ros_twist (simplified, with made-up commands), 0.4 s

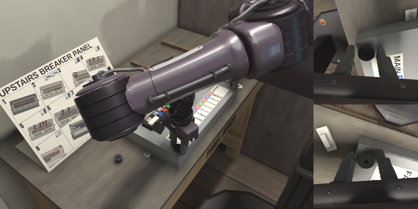R 261 -221 904, 0 0 -100, -38 93 0, 36. L 265 196 906, 1 0 -100, 96 -29 1, 36. Base. Camera -24 693 1572, 45 -61 -65, -81 -59 -1

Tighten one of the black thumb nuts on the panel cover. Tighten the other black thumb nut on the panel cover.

right_twist: {linear: {x: 0.003, y: -0.002, z: 0.001}, angular: {x: 0.00, y: 0.00, z: 2.24}}
right_gripper: {position: 0.036}
left_twist: {linear: {x: 0.003, y: 0.000, z: -0.001}, angular: {x: -0.01, y: 0.02, z: 2.24}}
left_gripper: {position: 0.036}
cmd_vel: {linear: {x: 0.000, y: 0.000}, angular: {z: 0.000}}
